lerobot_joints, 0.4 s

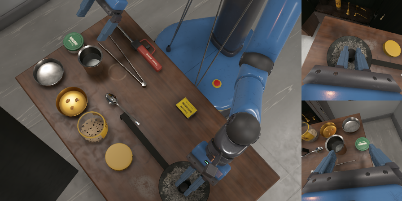R joints -23 20 127 -18 -103 -166, 573 -75 122, 71 -2 -71, -2 -100 0, 94. L joints 27 27 102 18 -84 161, 660 440 79, 74 4 -67, 5 -100 0, 22. Torso joints 611. Camera 797 456 985, -23 -26 -94, -77 63 1
{"right_j1.pos": -23.4, "right_j2.pos": 19.6, "right_j3.pos": 126.5, "right_j4.pos": -17.7, "right_j5.pos": -103.0, "right_j6.pos": -166.2, "right_grip.pos": 100, "left_j1.pos": 27.5, "left_j2.pos": 26.7, "left_j3.pos": 102.1, "left_j4.pos": 18.0, "left_j5.pos": -83.9, "left_j6.pos": 161.1, "left_grip.pos": 23, "t1.pos": 611.5}

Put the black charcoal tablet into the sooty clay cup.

{"right_j1.pos": -23.4, "right_j2.pos": 19.6, "right_j3.pos": 126.5, "right_j4.pos": -17.7, "right_j5.pos": -103.0, "right_j6.pos": -166.2, "right_grip.pos": 100, "left_j1.pos": 27.4, "left_j2.pos": 26.7, "left_j3.pos": 102.1, "left_j4.pos": 18.0, "left_j5.pos": -83.9, "left_j6.pos": 161.1, "left_grip.pos": 49, "t1.pos": 611.5}
